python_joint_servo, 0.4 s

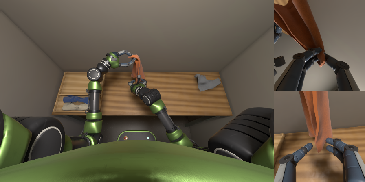R joints -33 -16 119 18 -45 98, 483 -6 203, 76 -1 -65, -1 -100 0, 35, tips 0 -26 145, 12 25 147, -12 26 147. L joints 0 -5 113 86 -39 160, 550 24 366, 30 -93 -20, 82 14 56, 0, tips 0 7 145, 12 -2 146, -12 -3 148. Torso joints 795. Base. Head 0 66. Camera 92 0 918, 41 0 -91, 0 -100 0
right.servo_j([-0.567, -0.284, 2.085, 0.311, -0.785, 1.718])
right.gripper.move(0.035)
right.move_thumb(0.000, -0.026, 0.145)
right.move_index(0.012, 0.025, 0.147)
right.move_middle(-0.012, 0.026, 0.147)
left.servo_j([0.004, -0.083, 1.975, 1.496, -0.679, 2.798])
left.gripper.move(0.000)
left.move_thumb(0.000, 0.007, 0.145)
left.move_index(0.012, -0.002, 0.146)
left.move_middle(-0.012, -0.003, 0.148)
torso.move(0.795)
base.move(0.000, 0.000, 0.000)
head.move(0.001, 1.150)

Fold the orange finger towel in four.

right.servo_j([-0.566, -0.274, 2.027, 0.307, -0.705, 1.690])
right.move_thumb(0.000, -0.026, 0.146)
right.move_index(0.012, 0.026, 0.147)
left.servo_j([0.004, -0.083, 1.975, 1.498, -0.679, 2.797])
left.move_thumb(0.000, -0.022, 0.127)
left.move_index(0.012, 0.019, 0.134)
left.move_middle(-0.012, 0.022, 0.134)
head.move(0.002, 1.149)
